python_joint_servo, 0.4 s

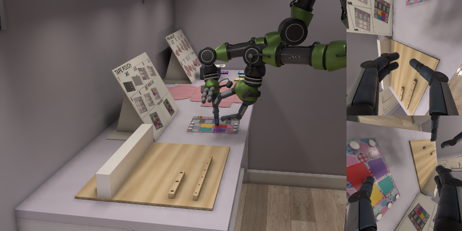R joints -19 14 66 15 -90 -80, 451 55 81, -26 77 -59, 7 62 78, 126, tips 0 -76 145, 12 74 147, -12 74 147. L joints -14 -32 119 -4 -80 28, 366 208 124, 72 18 -67, -65 -16 -74, 22, tips 0 20 145, 12 -19 147, -12 -19 147. Torso joints 777. Base. Camera -81 1583 562, 40 -87 -29, -91 -41 -3
right.servo_j([-0.331, 0.242, 1.157, 0.257, -1.571, -1.403])
right.gripper.move(0.126)
right.move_thumb(0.000, -0.076, 0.145)
right.move_index(0.012, 0.074, 0.147)
right.move_middle(-0.012, 0.074, 0.147)
left.servo_j([-0.238, -0.553, 2.078, -0.063, -1.404, 0.484])
left.gripper.move(0.022)
left.move_thumb(0.000, 0.020, 0.145)
left.move_index(0.012, -0.019, 0.147)
left.move_middle(-0.012, -0.019, 0.147)
torso.move(0.777)
base.move(0.000, 0.000, 0.000)

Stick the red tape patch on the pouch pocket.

right.servo_j([-0.332, 0.243, 1.158, 0.257, -1.571, -1.402])
right.move_thumb(0.000, -0.075, 0.146)
right.move_index(0.012, 0.073, 0.146)
right.move_middle(-0.012, 0.073, 0.146)
left.servo_j([-0.237, -0.552, 2.077, -0.063, -1.404, 0.483])
left.move_index(0.012, -0.018, 0.146)
left.move_middle(-0.012, -0.018, 0.147)
